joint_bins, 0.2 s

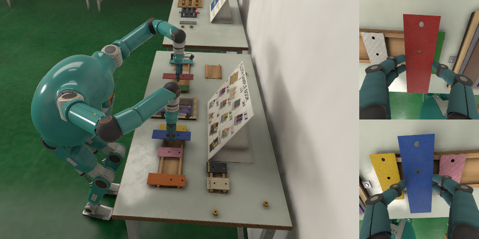R joints 126 69 -78 102 105 -93 144, 520 -173 902, 0 0 -100, 12 -99 0, 51, tips 0 -35 145, 12 34 146, -12 34 147. L joints 117 91 -65 114 -72 99 -30, 459 287 925, 0 1 -100, 13 -99 -1, 51, tips 0 34 145, 12 -34 147, -12 -34 147. Torso joints 330. Base. Camera 733 -1143 1813, -14 76 -64, 98 19 1

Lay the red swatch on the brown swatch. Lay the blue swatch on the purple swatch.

128 128 128 128 128 128 128 74 128 128 128 128 128 128 128 128 128 133 104 129 127 126 131 151 73 128 128 128 128 128 128 128 128 128 128 128 128 128
